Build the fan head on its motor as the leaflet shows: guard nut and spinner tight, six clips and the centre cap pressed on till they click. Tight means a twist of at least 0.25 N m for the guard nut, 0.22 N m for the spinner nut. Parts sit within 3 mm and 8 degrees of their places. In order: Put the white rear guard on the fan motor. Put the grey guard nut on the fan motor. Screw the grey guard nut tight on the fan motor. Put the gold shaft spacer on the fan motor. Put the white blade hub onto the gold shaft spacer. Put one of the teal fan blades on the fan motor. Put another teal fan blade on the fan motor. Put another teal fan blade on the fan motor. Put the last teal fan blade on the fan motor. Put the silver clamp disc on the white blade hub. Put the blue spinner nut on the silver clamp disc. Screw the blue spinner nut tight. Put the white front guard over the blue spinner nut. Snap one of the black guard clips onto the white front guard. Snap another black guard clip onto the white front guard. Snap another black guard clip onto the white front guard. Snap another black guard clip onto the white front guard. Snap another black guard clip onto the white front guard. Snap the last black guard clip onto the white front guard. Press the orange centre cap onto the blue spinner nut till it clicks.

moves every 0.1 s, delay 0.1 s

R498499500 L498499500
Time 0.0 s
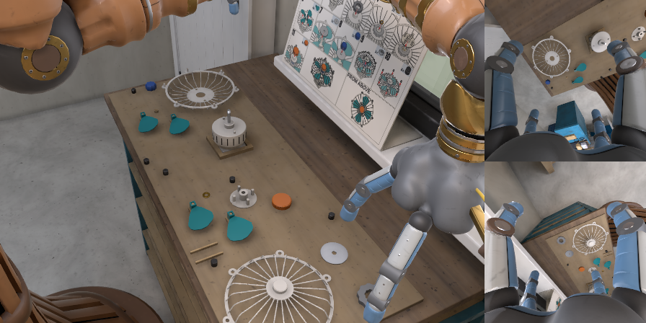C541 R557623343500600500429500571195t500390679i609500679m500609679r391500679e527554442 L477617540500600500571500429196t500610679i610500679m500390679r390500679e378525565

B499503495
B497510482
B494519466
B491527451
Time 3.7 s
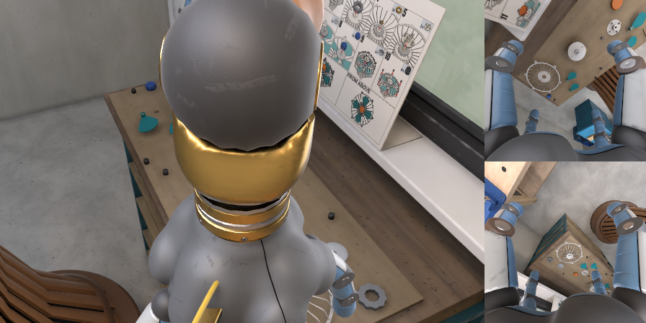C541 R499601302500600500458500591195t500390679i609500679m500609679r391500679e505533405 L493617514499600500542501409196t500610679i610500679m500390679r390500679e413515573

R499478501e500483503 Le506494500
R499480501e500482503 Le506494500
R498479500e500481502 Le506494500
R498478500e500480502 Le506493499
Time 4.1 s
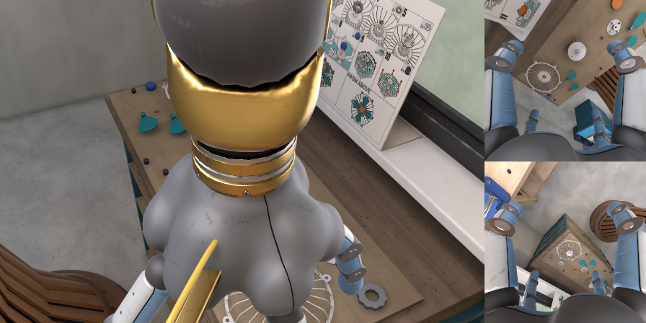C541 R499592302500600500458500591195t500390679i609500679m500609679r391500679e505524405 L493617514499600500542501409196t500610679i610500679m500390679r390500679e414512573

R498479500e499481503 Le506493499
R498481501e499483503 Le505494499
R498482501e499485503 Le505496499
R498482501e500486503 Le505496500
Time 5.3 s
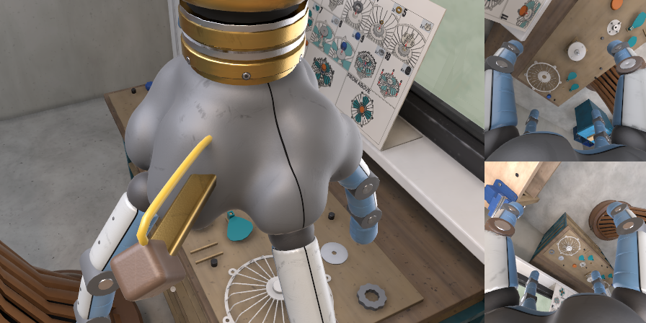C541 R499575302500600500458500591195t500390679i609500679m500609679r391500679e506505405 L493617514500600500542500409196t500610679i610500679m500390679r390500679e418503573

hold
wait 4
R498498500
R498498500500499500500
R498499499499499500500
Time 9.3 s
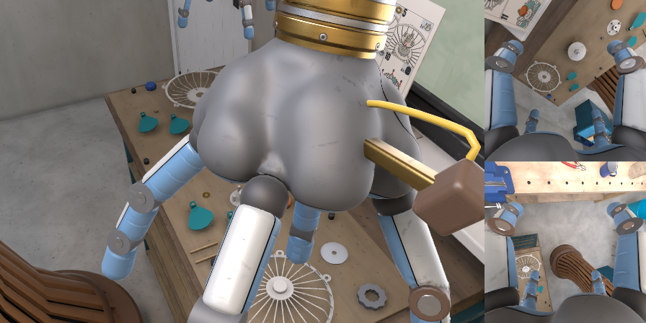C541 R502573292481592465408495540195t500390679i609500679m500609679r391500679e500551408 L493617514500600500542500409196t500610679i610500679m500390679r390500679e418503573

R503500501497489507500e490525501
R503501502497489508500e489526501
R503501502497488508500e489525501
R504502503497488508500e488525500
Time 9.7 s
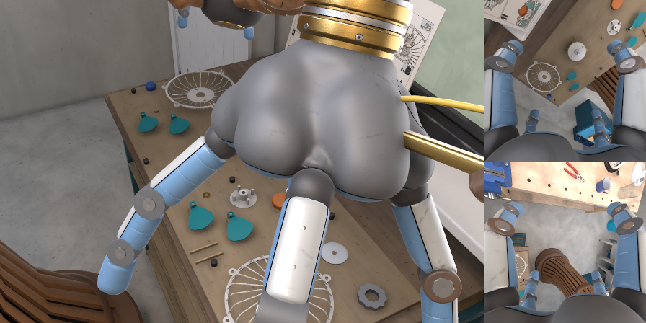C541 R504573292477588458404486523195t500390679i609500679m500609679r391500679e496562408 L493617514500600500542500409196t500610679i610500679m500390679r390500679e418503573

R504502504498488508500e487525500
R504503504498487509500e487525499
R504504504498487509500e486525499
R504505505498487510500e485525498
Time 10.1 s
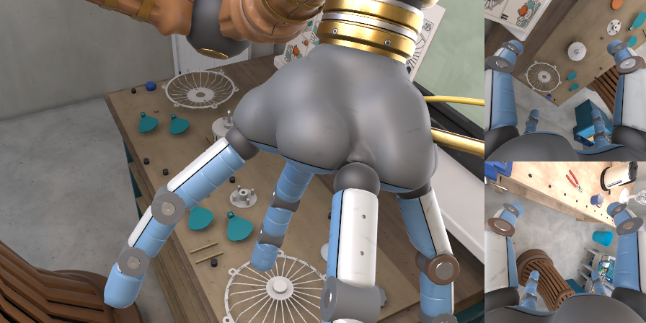C541 R506575293474583450404473505195t500390679i609500679m500609679r391500679e491573407 L493617514500600500542500409196t500610679i610500679m500390679r390500679e418503573

R505505506498487510500e484525498
R505506507498487511500e483525498
R504508508498487512500e482525497
R504509508499487512500e481525496
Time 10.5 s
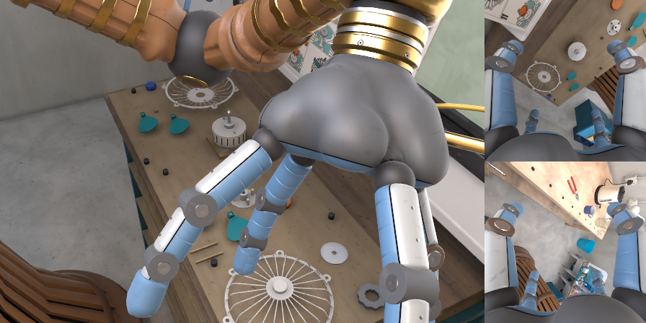C541 R509577296472576442411457487195t500390679i609500679m500609679r391500679e484584406 L493617514500600500542500409196t500610679i610500679m500390679r390500679e418503573

R504509508499486512500e481524495
R503510509499486513500e480523496
R503512510499487513500e479523495
R503513510499487513500e479522494
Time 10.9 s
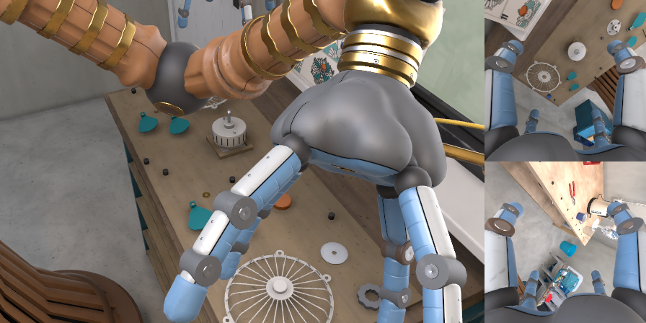C541 R512582299471569434426440470195t500390679i609500679m500609679r391500679e475595404 L493617514500600500542500409196t500610679i610500679m500390679r390500679e418503573

R502513510499486514500e478522494
R501514511499486515500e477521493
R501514511499487515500e477520491
R500514510498488515500e477519490
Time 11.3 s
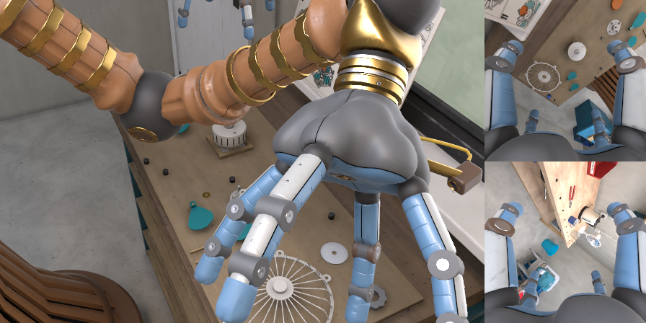C541 R513588304471561427449425458195t500390679i609500679m500609679r391500679e465605401 L493617514500600500542500409196t500610679i610500679m500390679r390500679e418503573

R499513508497488515500e476519489
R499511507496488515500e476518487
R498509507495488514500e476517485
R498507506494489512500e475516484
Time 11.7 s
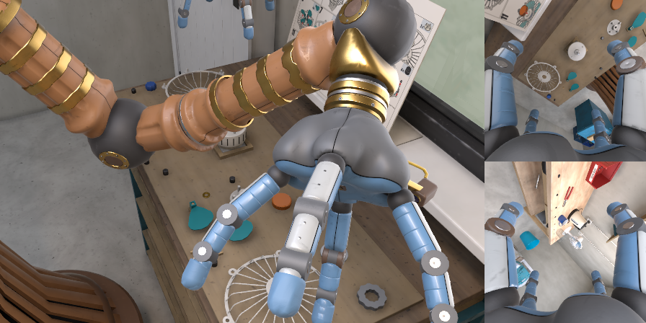C541 R514593307472550418476414455195t500390679i609500679m500609679r391500679e453614396 L493617514500600500542500409196t500610679i610500679m500390679r390500679e418503573

R498504504491490510500e475515483
R499499502488491507500e476513482
R500495500486493503500e477512482
R502491498482494496500e477510484
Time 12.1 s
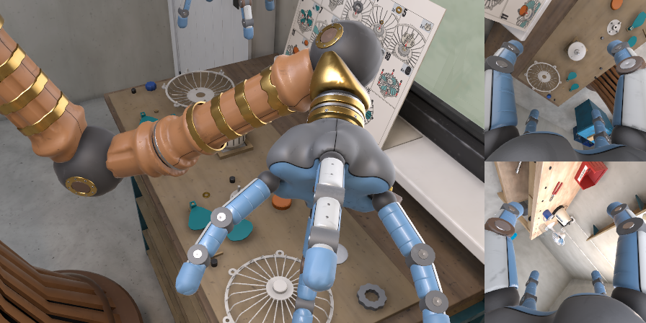C541 R514594308479534408495406467195t500390679i609500679m500609679r391500679e441621388 L493617514500600500542500409196t500610679i610500679m500390679r390500679e418503573

R504487498479494490500e475510485
R505485499478493485500e476508487
R507485501479492482500e478507490
R508485504481491481500e480506493
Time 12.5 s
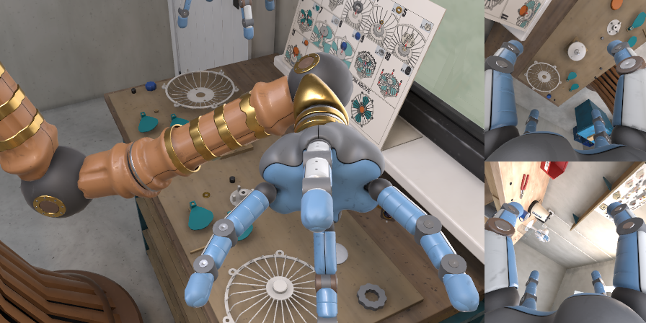C541 R517588307491506401480402496195t500390679i609500679m500609679r391500679e430626381 L493617514500600500542500409196t500610679i610500679m500390679r390500679e418503573

R508486506483489482500e481505494
R510487508485488482500e482504495
R510489510486486482500e483503497
R511491513488485483500e482503498
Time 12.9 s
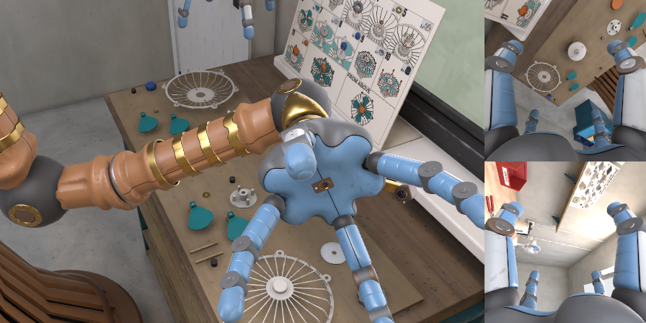C541 R522581310505483402453413513195t500390679i609500679m500609679r391500679e421628379 L493617514500600500542500409196t500610679i610500679m500390679r390500679e418503573

R511493516489484483500e483503498
R512495519490482484500
R512498521492481485500
R512501524494480486500
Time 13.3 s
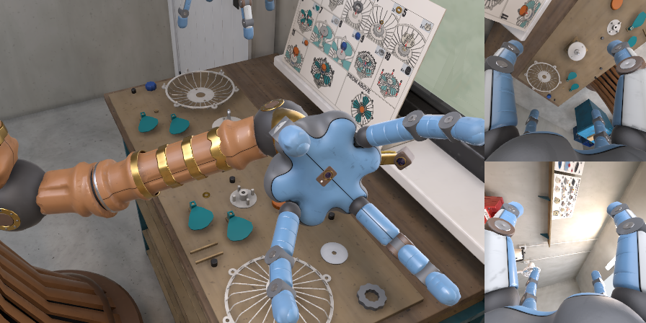C541 R529578318522464409429430510195t500390679i609500679m500609679r391500679e413630378 L493617514500600500542500409196t500610679i610500679m500390679r390500679e418503573

R512503526496479487500
R513505529497479489500
R513507531499478490500
R512510533501477490500e483501507
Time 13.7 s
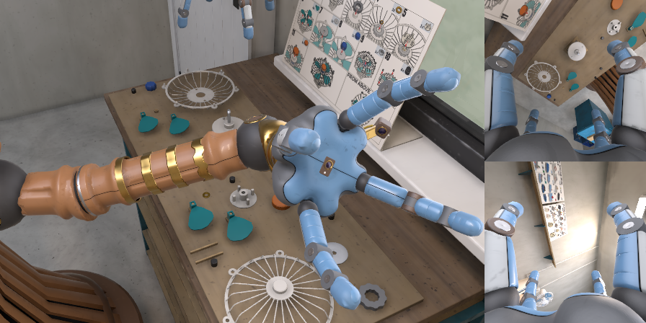C541 R536580331541454421417445489195t500390679i609500679m500609679r391500679e405630379 L493617514500600500542500409196t500610679i610500679m500390679r390500679e418503573

R511513535502476492500e483501509
R514517542504472492500e481500511
R514522546507472494500e481499511
R514526547509472498500e482499511
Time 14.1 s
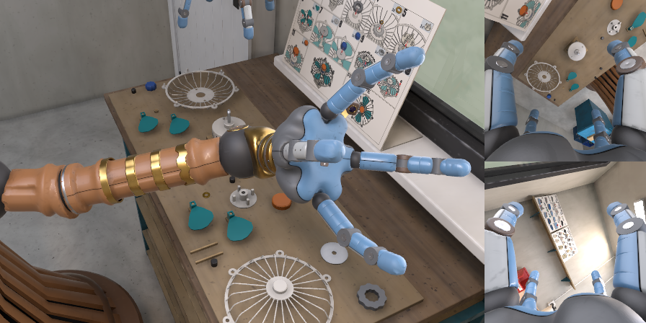C541 R543586347561451438421457456195t500390679i609500679m500609679r391500679e397631382 L493617514500600500542500409196t500610679i610500679m500390679r390500679e418503573

R516532548510472502500e481499511
R515536546511473507500e483498511
R513538541510476510500e484498510
R511537536507479512500e487498509
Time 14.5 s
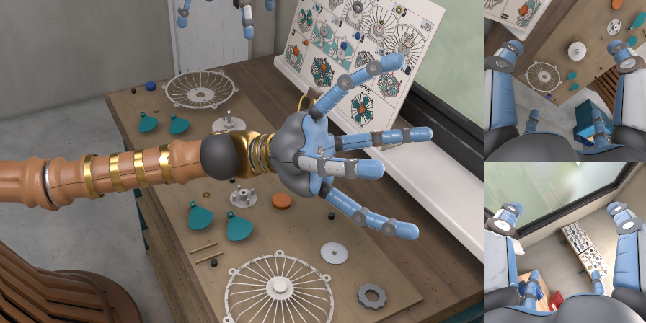C541 R551601369584463460448465423195t500390679i609500679m500610679r391500679e388630387 L493617514500600500542500409196t500610679i610500679m500390679r390500679e418503573

R508534531504481514500e489498507
R505529528502482513500
R502524528501482511500
R499519527501482509500
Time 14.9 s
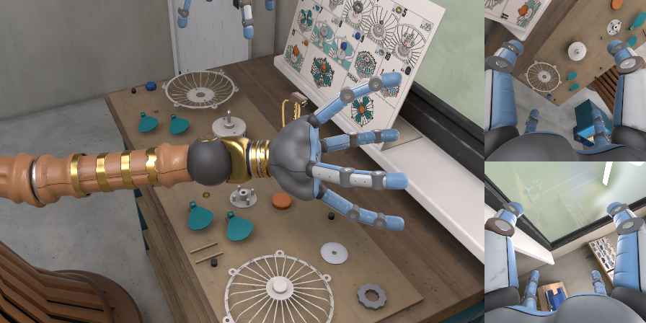C541 R555616384597482484478463410195t500390679i609500679m500610679r391500679e383629390 L493617514500600500542500409196t500610679i610500679m500390679r390500679e418503573

R497514527501482507500
R495509528501481505500e499500502
R494504528502481503500e501500505
R493499527505480502500e504500502
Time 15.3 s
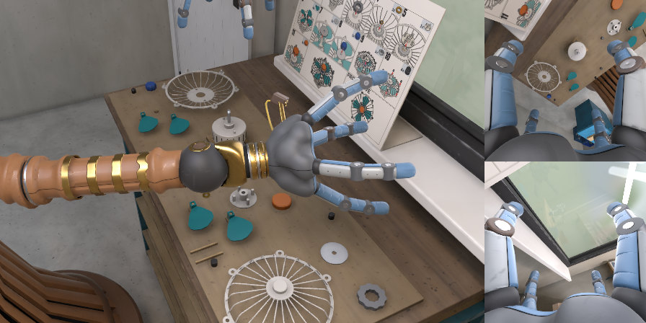C541 R554622398599491510507465407195t500390679i609500679m500610679r391500679e380629391 L493617514500600500542500409196t500610679i610500679m500390679r390500679e418503573

R492497527506480502500e507501498
R491494526508480502500e509502496
R490493525509480503500e511502496 L499499499
R489492523509480504500e513502495
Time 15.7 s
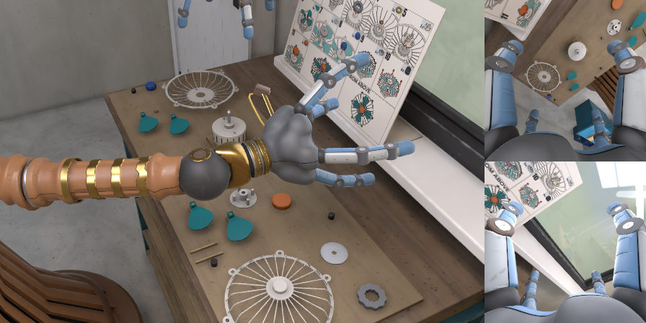C541 R551621412592492538535476409195t500390679i609500679m500610679r391500679e381629392 L493617514500600500542500409196t500610679i610500679m500390679r390500679e418503573

R488493521509480505500e515502494
R486494519510479506500e516503493
R483495517509479507500e517503493
R482495514508480508500e516502492
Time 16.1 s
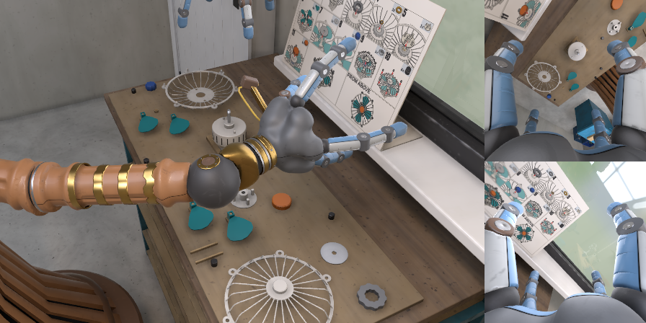C541 R544618422578491562562493422195t500390679i609500679m500610679r391500679e385629390 L493617514500600500542500409196t500610679i610500679m500390679r390500679e418503573

R480495512507480509500e516502491
R478495509505481509500e517502491
R478495505503481509500e518502490
R478495501501482508500e520501489
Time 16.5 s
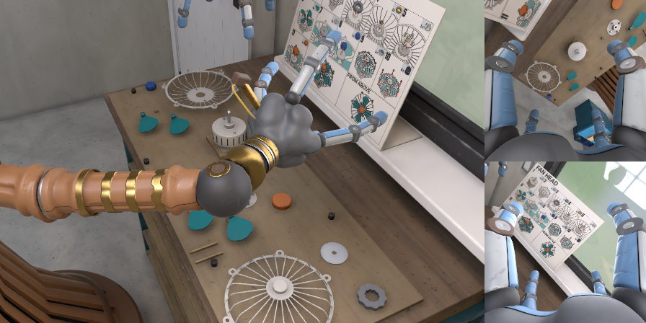C541 R535617429558494581581511443195t500390679i609500679m500610679r391500679e390630388 L493617514500600500542500409196t500610679i610500679m500390679r390500679e418503573

R480494494498483505500e523501486
R484491486494484501500e527501483
R491487475489486494500
R499485465484490487500
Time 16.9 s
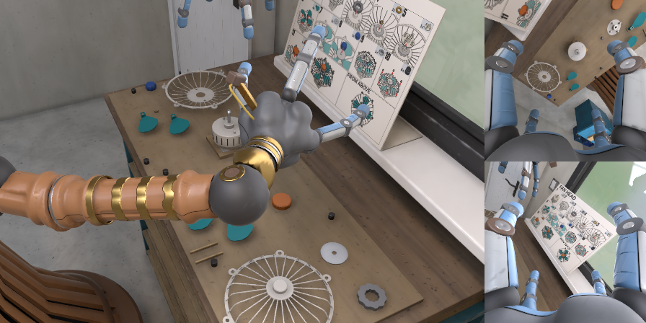C541 R526615426538502593592513462195t500390679i609500679m500610679r391500679e398631384 L493617514500600500542500409196t500610679i610500679m500390679r390500679e418503573

R506484459481494482500
R511483456480497478500
R513482455479498476500e527495468
R513482454479499475500e523494465
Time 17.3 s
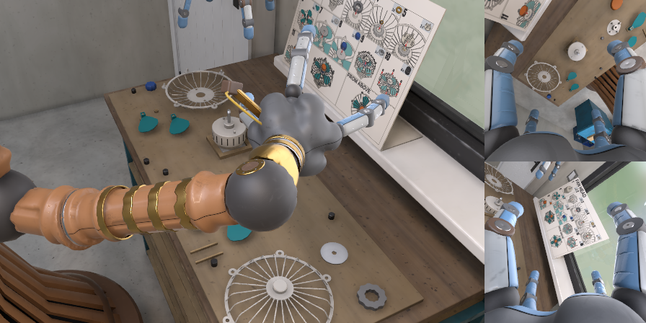C541 R529609408534519592593477471195t500390679i609500679m500610679r391500679e410630373 L493617514500600500542500409196t500610679i610500679m500390679r390500679e418503573

R513481449476499474500
R510482451477498476500
R509483455478498478500e515491467
R507484457478498480500e511490466
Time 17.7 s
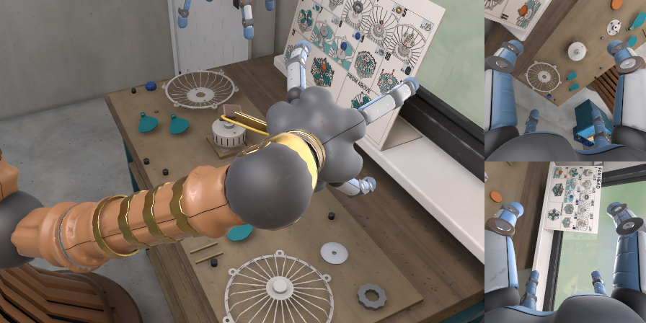C541 R535602387541536584578438488195t500390679i609500679m500610679r391500679e418627359 L493617514500600500542500409196t500610679i610500679m500390679r390500679e418503573

R504485460478497482500e510490467
R502486465478496484500e509489469
R502487469479496487500e508488470
R501489475481495489500e507488471
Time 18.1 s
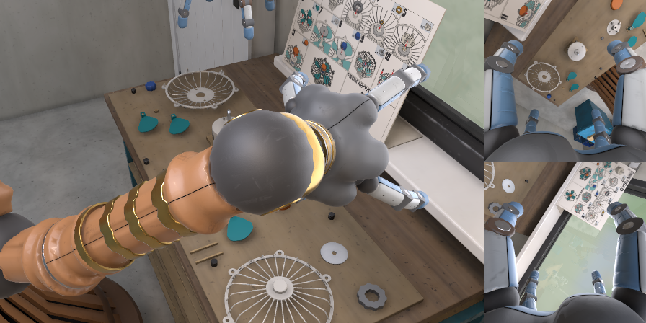C541 R537597369549550571558420516195t500390679i609500679m500610679r391500679e421623345 L493617514500600500542500409196t500610679i610500679m500390679r390500679e418503573

R500492482482494492500e507488472
R500494490483494494500e508487474
R500497498485494496500e508487476
R500500506487493499500
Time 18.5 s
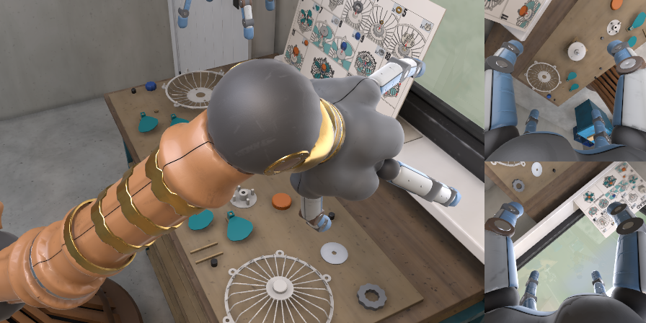C541 R538594362549563561546422543195t500390679i609500679m500610679r391500679e424618333 L493617514500600500542500409196t500610679i610500679m500390679r390500679e418503573

R500503513489493501500e511486480
R500507519490493502500e511485481
R498510523491493504500e513486484
R496512526492494505500e515487487
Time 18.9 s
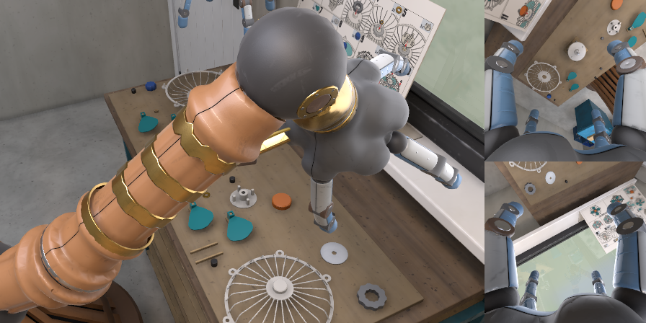C541 R539598368541573554542432560195t500390679i609500679m500610679r391500679e428612324 L493617514500600500542500409196t500610679i610500679m500390679r390500679e418503573

R495513527492495505500e515487488
R494514527492495505500e515487489
R493515526493495505500e515487491
R492516523493495505500e515487492
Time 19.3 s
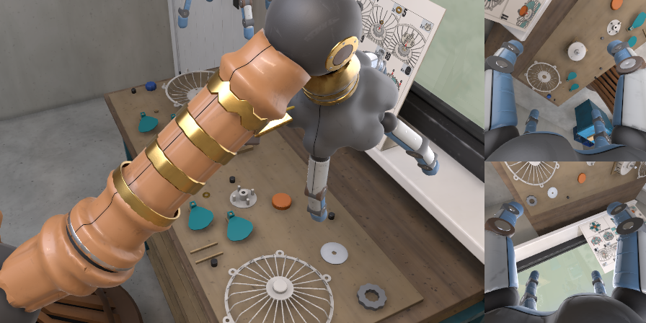C541 R537605379531583547542444571195t500390679i609500679m500610679r391500679e433607319 L493617514500600500542500409196t500610679i610500679m500390679r390500679e418503573

R490517521493496505500e515488492
R489517519493496505500e514488493
R489516516493496505500e514488493
R489516514494497504500e514487494
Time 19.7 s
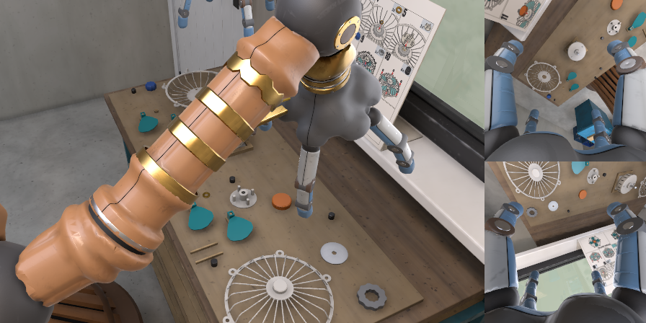C541 R533613388521589540541455579195t500390679i609500679m500610679r391500679e438602315 L493617514500600500542500409196t500610679i610500679m500390679r390500679e418503573

R489516513494497504500e513489495
R489515511493497504500e514489496
R488515510493497504500e513489496
R488515508494497503500e512489496
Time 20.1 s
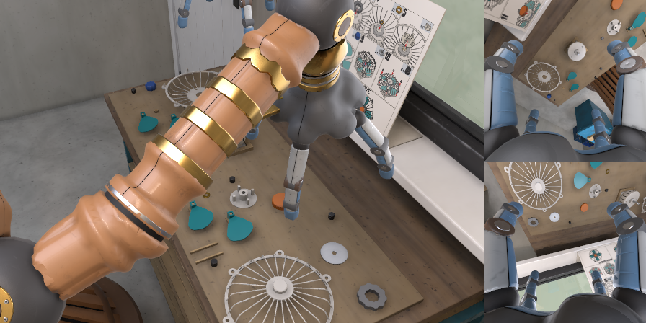C541 R529621392514594531540466585195t500390679i609500679m500610679r391500679e443597312 L493617514500600500542500409196t500610679i610500679m500390679r390500679e418503573

R489515507494498503500e511490497
R489514505494498503500e512490497
R489513504494498503500e511490498
R490512502494498502500e511491498
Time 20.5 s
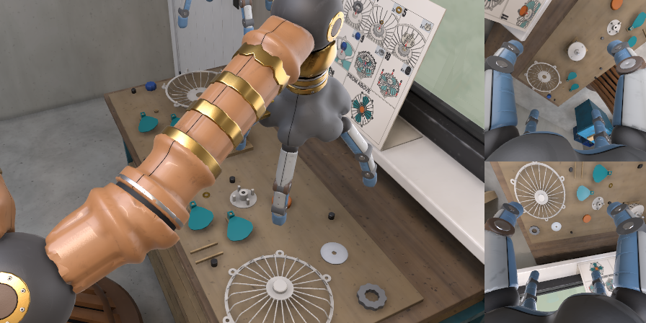C541 R524628395508597523539476589195t500390679i609500679m500610679r391500679e447593310 L493617514500600500542500409196t500610679i610500679m500390679r390500679e418503573

R490512502494498502500e510491498
R489511502495499502500e510492499
R490510501495499502500e509492499
R491510500495499502500e509493500
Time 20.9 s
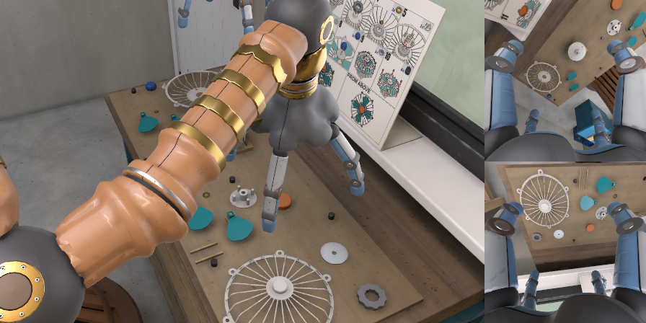C541 R520634395505599515537485591195t500390679i609500679m500610679r391500679e450589309 L493617514500600500542500409196t500610679i610500679m500390679r390500679e418503573

R492509499496499501500e508493500
R492508499496499501500e507494499
R492507499496499501500e508494500
R493506499496499501500e508494501
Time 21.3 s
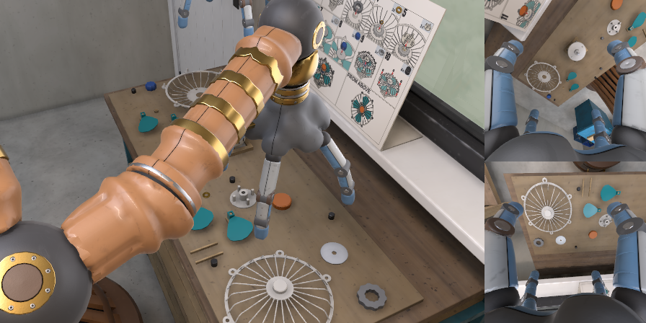C541 R517638394502600508536492593195t500390679i609500679m500610679r391500679e452587308 L493617514500600500542500409196t500610679i610500679m500390679r390500679e418503573

R494505499497499501500e507495501
R494505499497499501500e506496501
R494505499e505497501
R495503499498500501500e505497501
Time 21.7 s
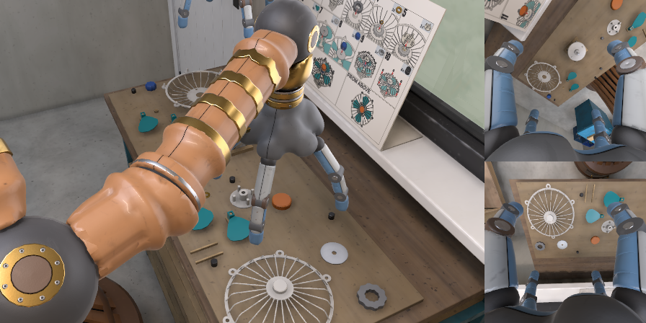C541 R515641394501600503535497594195t500390679i609500679m500610679r391500679e454584307 L493617514500600500542500409196t500610679i610500679m500390679r390500679e418503573

R496502499498500501500e506497502
R496502499498499500500e505497502
R497502499e504498501
R497501500499500500500
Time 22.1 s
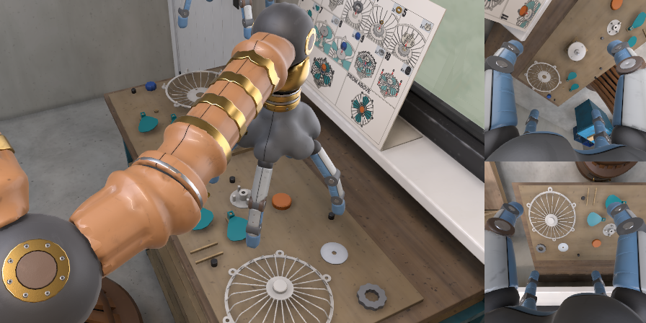C541 R514643393500600501534499594195t500390679i609500679m500610679r391500679e455583307 L493617514500600500542500409196t500610679i610500679m500390679r390500679e418503573

hold
hold
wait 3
R497498500
hold
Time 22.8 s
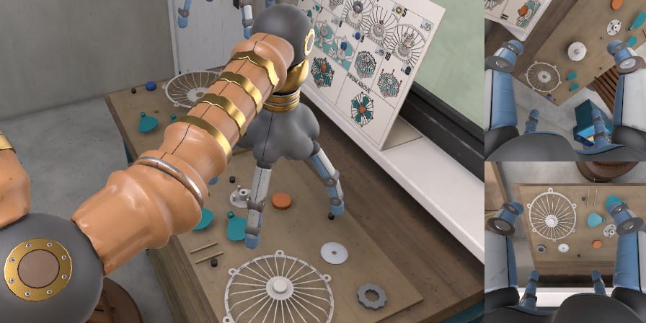C541 R513643393500600500535500594195t500390679i609500679m500610679r391500679e455583307 L493617514500600500542500409196t500610679i610500679m500390679r390500679e418503573

hold
hold
R499499501 Lt500501500i501500500m500499500r499500500
Lt500507496i507500497m500493497r493500497
Lt500516490i517500491m500483491r483500491
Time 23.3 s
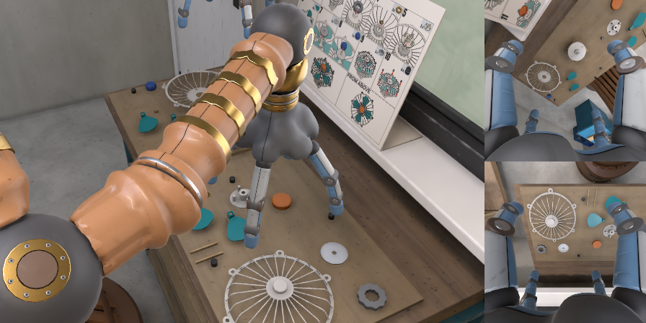C541 R513643393500600500535500594195t500390679i609500679m500610679r391500679e455583306 L493617514500600500542500409196t500610679i611500679m500389679r389500679e418503573

Lt500522483i524500485m500476485r476500485
Lt500521484i522500485m500478485r478500485
hold
Lt500505495
